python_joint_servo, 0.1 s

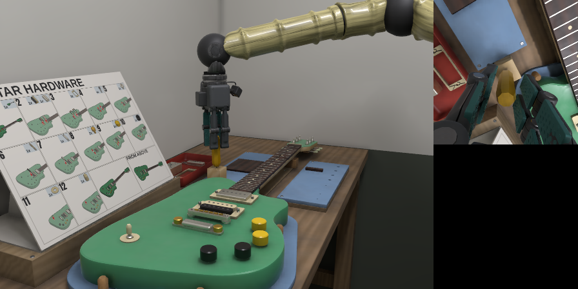R joints 117 52 53 83 -70 -78 -16, 826 -450 123, -3 2 -100, -64 77 4, 34. Torso joints 636. Base. Camera 469 568 379, 32 -92 -24, -94 -33 0
arm.servo_j([2.039, 0.907, 0.926, 1.450, -1.219, -1.368, -0.283])
arm.gripper.move(0.034)
torso.move(0.636)
base.move(0.000, 0.000, 0.000)

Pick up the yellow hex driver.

arm.servo_j([2.012, 0.912, 0.937, 1.454, -1.234, -1.351, -0.270])
